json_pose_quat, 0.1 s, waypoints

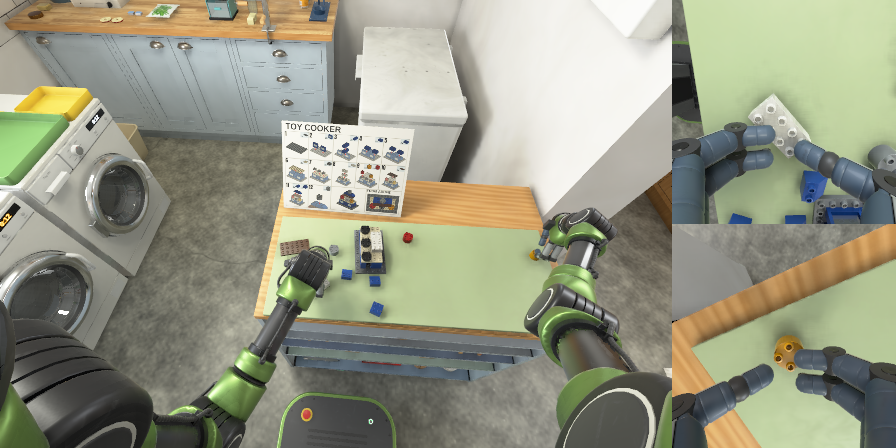R 633 -589 48, 0 0 -100, -96 28 0, 17, tips 0 -17 129, 12 17 130, -12 17 130. L 461 88 50, 0 0 -100, 100 -1 0, 16, tips 0 17 129, 12 -16 131, -12 -16 131. Base. Camera 105 5 884, 56 5 -83, 9 -100 0
{"right": {"position": [0.633, -0.589, 0.048], "rotation": [0.001, -0.600, 0.800, -0.001], "gripper": 0.017, "thumb": [0.000, -0.017, 0.129], "index": [0.012, 0.017, 0.130], "middle": [-0.012, 0.017, 0.130]}, "left": {"position": [0.461, 0.088, 0.050], "rotation": [0.002, 0.712, 0.702, -0.001], "gripper": 0.016, "thumb": [0.000, 0.017, 0.129], "index": [0.012, -0.016, 0.131], "middle": [-0.012, -0.016, 0.131]}, "base": [0.000, 0.000, 0.000]}

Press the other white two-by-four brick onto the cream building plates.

{"right": {"gripper": 0.016, "middle": [-0.012, 0.016, 0.130]}, "left": {"position": [0.461, 0.089, 0.037], "rotation": [-0.002, 0.716, 0.699, 0.002], "index": [0.012, -0.016, 0.130]}}
